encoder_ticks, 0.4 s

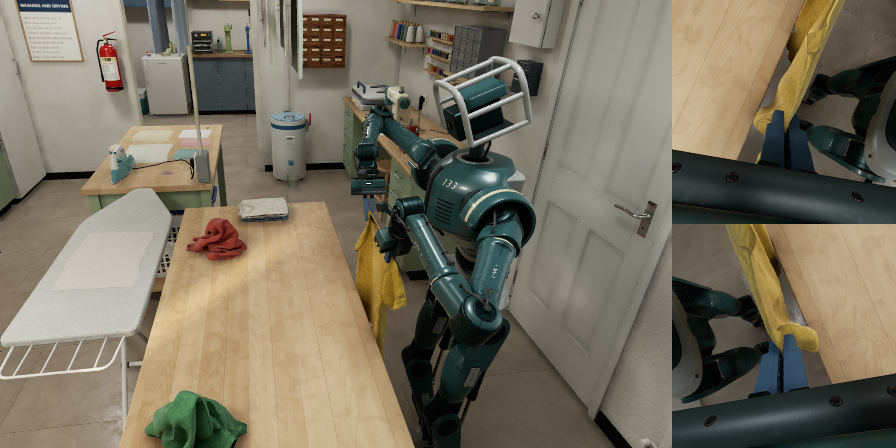R joints 127 64 -117 141 112 -57 -9, 294 -130 1139, 3 44 -90, 98 -19 -6, 2. L joints 61 56 -45 141 98 -89 2, 295 122 1139, 3 -44 -90, -98 -20 6, 2. Torso joints 500. Base. Camera 639 1154 1790, -16 -88 -46, -99 17 2
3491,2774,717,3650,3325,1399,1949,2,2744,2680,1532,3647,3161,1036,2076,2,500,0,0,2048

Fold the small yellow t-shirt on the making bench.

3391,2750,655,3645,3195,1466,1959,0,2629,2692,1489,3647,3043,1080,2026,1,500,0,0,2048
